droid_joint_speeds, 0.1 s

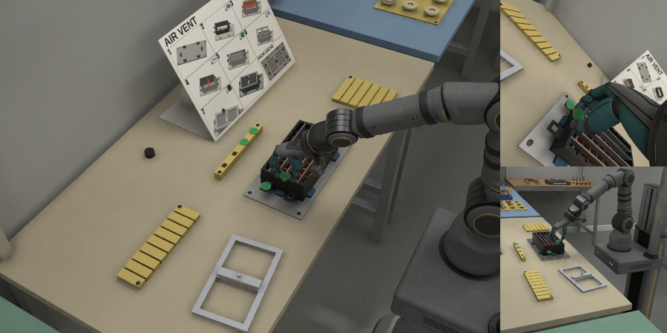R joints -10 1 4 119 -22 23 32, 489 91 950, 5 1 -100, 100 -1 5, 19, tips 13 23 105, 20 56 105, 5 54 106. Torso joints 473. Base. Camera 75 924 1922, 36 -60 -71, -86 -50 -2

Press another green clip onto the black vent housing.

[-0.01, 0.12, 0.02, 0.16, -0.43, -0.23, 0.47, 0.95, 0.000, 0.000, 0.000, 0.000, 0.000, 0.000, 0.000, 0.000, 0.000, 0.000, 0.000, 0.000, 0.00]
